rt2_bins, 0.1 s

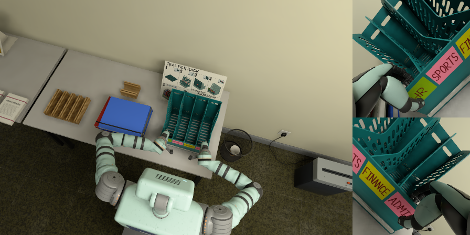R 463 -126 105, 13 1 -99, 99 2 13, 35, tips 13 15 104, 18 63 105, 3 63 106. L 463 110 106, 13 0 -99, -99 0 -13, 35, tips 13 -15 104, 17 -63 105, 3 -63 105. Base. Camera -54 -29 1523, 43 8 -90, 28 -96 5

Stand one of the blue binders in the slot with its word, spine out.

0 128 128 130 128 128 128 144 128 128 128 128 128 128 128 128 128 128 128 130 128 128 128 143 128 128 128 128 128 128 128 128 128 128 128 128
